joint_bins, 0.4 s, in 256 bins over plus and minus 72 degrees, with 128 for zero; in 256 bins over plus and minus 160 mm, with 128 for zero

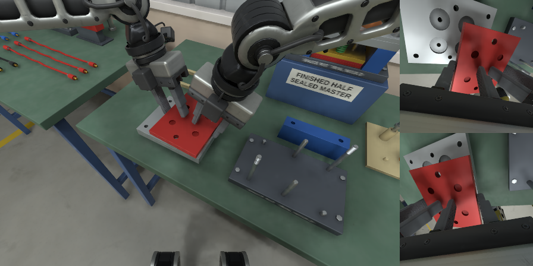R joints 114 27 -112 120 -85 55 121, 370 -15 120, 15 26 -95, -48 -82 -30, 42. L joints 99 33 -99 98 -67 75 32, 414 58 123, -16 -27 -95, -48 -82 31, 42. Torso joints 380. Base. Head 0 52. Camera 115 0 418, 62 0 -79, 0 -100 0

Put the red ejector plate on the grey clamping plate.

128 128 128 128 127 128 129 91 128 128 128 128 128 128 128 91 128 155 125 103 128 128
